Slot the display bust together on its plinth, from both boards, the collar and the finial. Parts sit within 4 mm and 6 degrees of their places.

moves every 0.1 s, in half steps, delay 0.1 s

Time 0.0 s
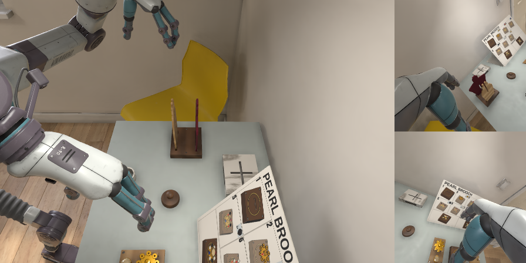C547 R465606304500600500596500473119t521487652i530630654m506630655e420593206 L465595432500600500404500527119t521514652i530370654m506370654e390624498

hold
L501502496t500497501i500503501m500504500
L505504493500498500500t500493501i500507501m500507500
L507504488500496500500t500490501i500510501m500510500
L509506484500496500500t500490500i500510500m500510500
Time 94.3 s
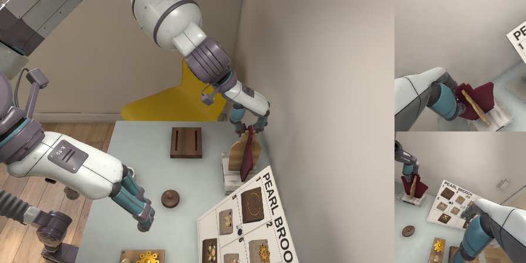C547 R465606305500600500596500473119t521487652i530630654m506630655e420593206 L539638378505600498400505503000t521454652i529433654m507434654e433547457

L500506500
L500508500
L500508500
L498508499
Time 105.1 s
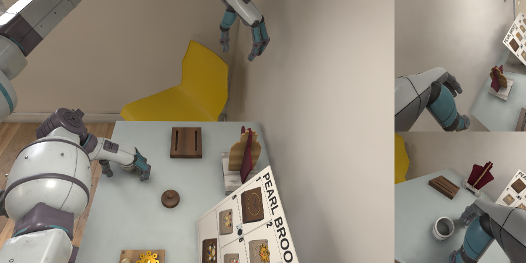C547 R448673365500600500600500503084t521506653i530610655m506611654e444604251 L533599427500600500411500546063t521484653i530401655m506400655e409566485

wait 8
R500500504
R500500506
R497500512
R499500514
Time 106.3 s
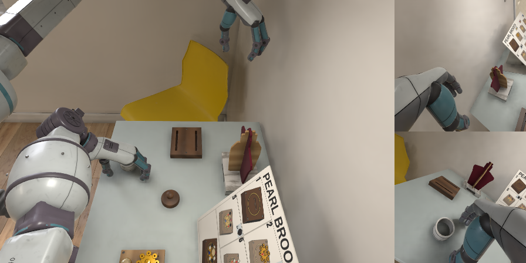C547 R448673365500600500600500504084t521506653i530610655m506611654e444604252 L533599427500600500411500546063t521484653i530401655m506400655e409566485

R498500516
R497500518
R496500520
R498500521
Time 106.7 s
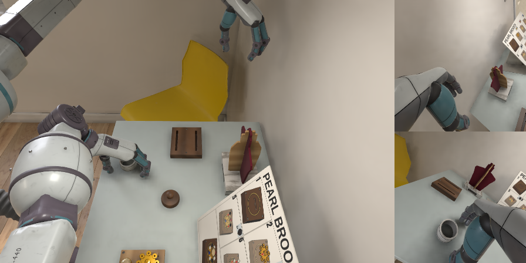C547 R447673369500600500600500504084t521506653i530610655m506611654e445604257 L533599427500600500411500546063t521484653i530401655m506400655e409566485

R498500521
R496500522
R496500520e503516519
R499500519e502528516
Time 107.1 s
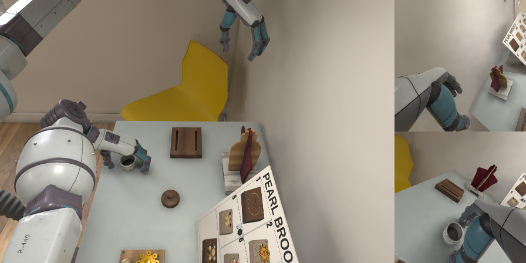C547 R447673373500600500600500504084t521506653i530610655m506611654e446605261 L533599427500600500411500546063t521484653i530401655m506400655e409566485

R498500516e501534513
R496500516e499532513
R497500512
R498502510
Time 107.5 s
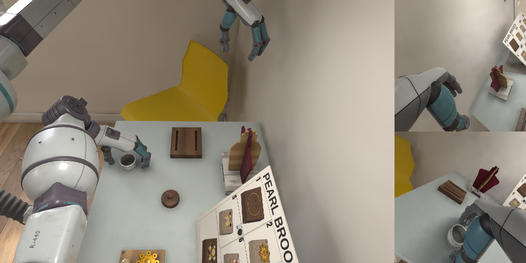C547 R446673377500600500600500503084t521506653i530610655m506611654e446611264 L533599427500600500411500546063t521484653i530401655m506400655e409566485

hold
hold
hold
Rt500505500i500496500m500497500
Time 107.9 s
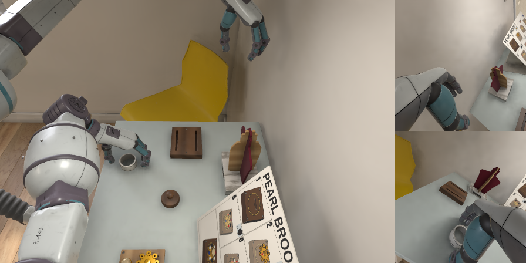C547 R446673378500600500600500503084t521506653i530610655m506611654e446612265 L533599427500600500411500546063t521484653i530401655m506400655e409566485

Rt500507500i500495500m500495500
Ri500495500m500495500
Rt500505500i500495500m500495500
Rt500505500i500495500m500495500
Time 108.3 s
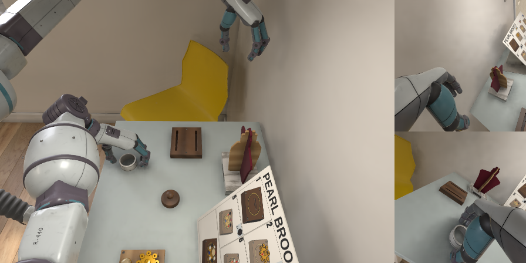C547 R446673378500600500600500503073t522512653i530605654m506606655e446612265 L533599427500600500411500546063t521484653i530401655m506400655e409566485

Ri500495500m500495500
Rt500504500i500495500m500495500
Rt500504500i500495500m500495500
Rt500504500i500495500m500495500
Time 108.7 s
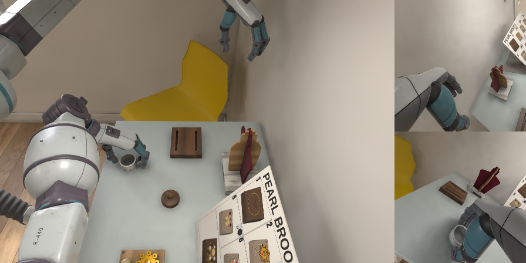C547 R446673378500600500600500503062t522517653i530599655m506600655e446612265 L533599427500600500411500546063t521484653i530401655m506400655e409566485

Rt500504500i500495500m500495500
Rt500504500i500495500m500495500
Ri500495500m500495500
Rt500499500i500499500m500495500
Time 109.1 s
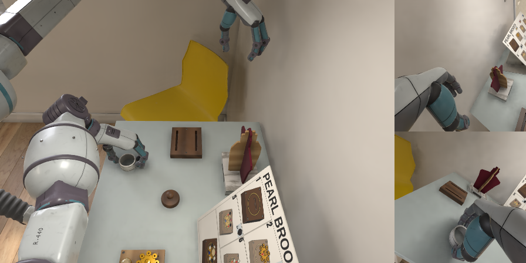C547 R446673378500600500600500503051t522521653i530593655m506593655e446611265 L533599427500600500411500546063t521484653i530401655m506400655e409566485

Ri500501500m500499500
Rt500504500i500498500
Rt500509499i500495499m500499499
Rt500512499i500493499m500497499
Rt500510499
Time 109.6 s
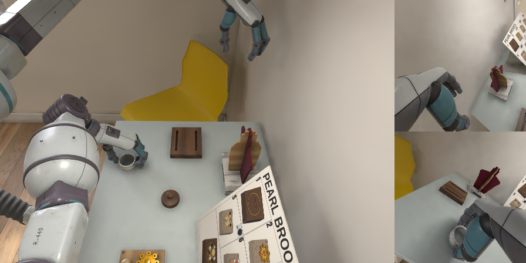C547 R446673378500600500600500503049t522522653i530591654m506592654e446611265 L533599427500600500411500546063t521484653i530401655m506400655e409566485

Rt501511499i500493499m500496499
R502496501e503506499 Le503508499
R502488501
R503482499
R504474500
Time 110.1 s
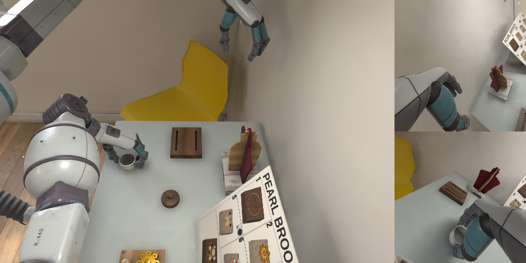C547 R446673378500600500600500503048t522523653i530591654m506591654e447612265 L533600427500600500411500546063t521484653i530401655m506400655e409567485

R504472500
R505470498
R507468498
R507462498
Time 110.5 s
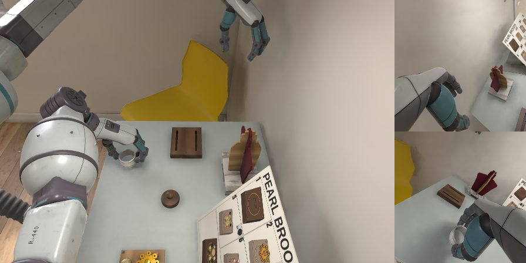C547 R447666378500600500600500503048t522523653i530591654m506591654e447608264 L533599427500600500411500546063t521484653i530401655m506400655e409567485

R510460497e500466494
R514458497e498442493
R519456497e497434492
R522454498
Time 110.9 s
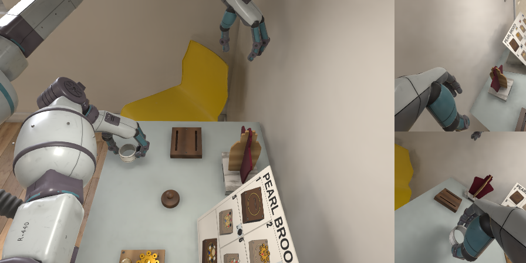C547 R449659377500600500600500504048t522523653i530591654m506591654e447601263 L533599427500600500411500546063t521484653i530401655m506400655e409567485

R527456498
R532458495
R538460496
R543460495
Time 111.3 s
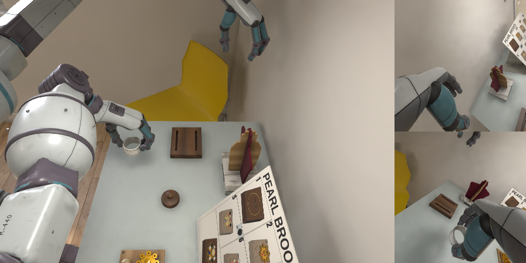C547 R456648377500600500600500504048t522523653i530591654m506591654e446592261 L533599427500600500411500546063t521484653i530401655m506400655e409567485

R545462494
R548464493
R552466493
R554464494
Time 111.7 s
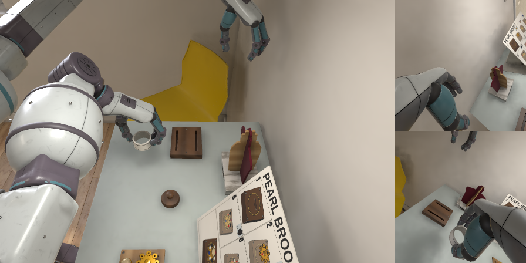C547 R466640375500600499600500504048t522523653i530591654m506591654e445588258 L533599427500600500411500546063t521484653i530401655m506400655e409566485

R552464495
R552464495
R554466494
R555464492
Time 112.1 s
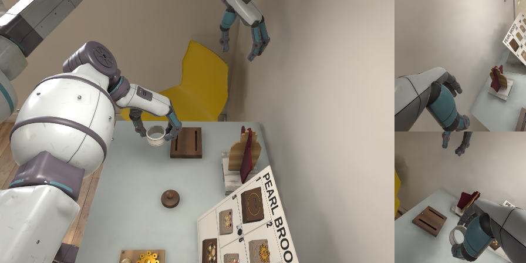C547 R477633374500600499600500504048t522523653i530591654m506591654e444584257 L533599427500600500411500546063t521484653i530401655m506400655e409566485

R554464494
R556464494
R556464494
R554462494
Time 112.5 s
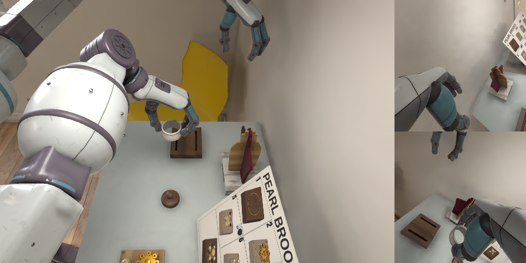C547 R487626373499600499600501504048t522523653i530591654m506591654e444582257 L533599427500600500411500546063t521484653i530401655m506400655e409566485

R553462495
R553464495
R554468494501500498500
R554470494
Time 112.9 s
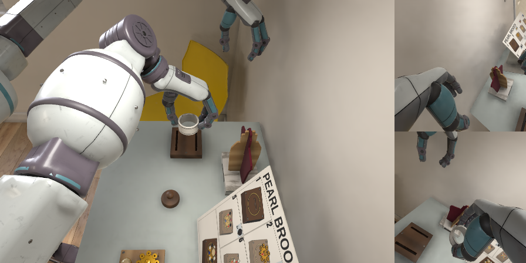C547 R499618371499600499600501504048t522523653i530591654m506591654e443579259 L533599427500600500411500546063t521484653i530401655m506400655e409566485

R553472495
R553476497
R555482498e496476516
R554488500e493460517
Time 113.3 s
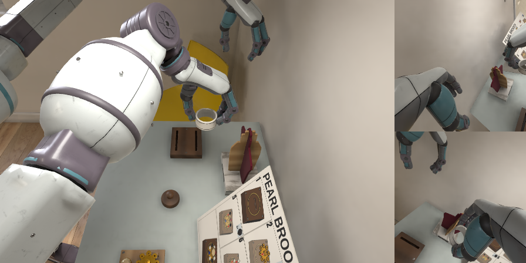C547 R512612370499600500600501504048t522523653i530591654m506591654e443575263 L533599427500600500411500546063t521484653i530401655m506400655e409567485

R554492500e492458520
R553492502e494468521
R549504500
R549502502
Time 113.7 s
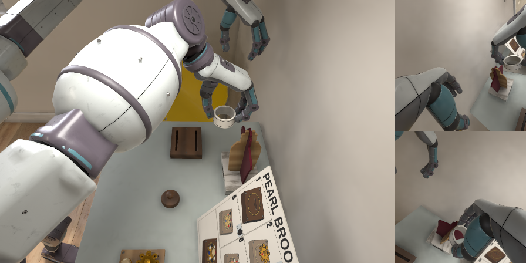C547 R521611370499600499600501504048t522523653i530591654m506591654e442569267 L533599427500600500411500546063t521484653i530401655m506400655e409567485

R545510501
R541510499
R536510501
R533512503
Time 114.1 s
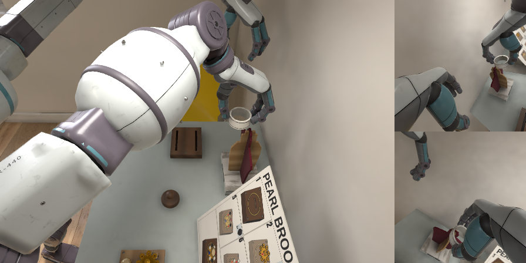C547 R531612370499600500600501504048t522523653i530591654m506591654e443571272 L533599427500600500411500546063t521484653i530401655m506400655e409567485

R528516500
R523518501
R517520500
R513518501
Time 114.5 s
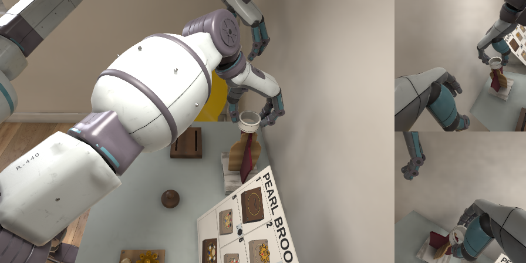C547 R537615371500600500600500504048t522523653i530591654m506591654e444573275 L533599427500600500411500546063t521484653i530401655m506400655e409567485

R506512500
hold
R500500500
hold
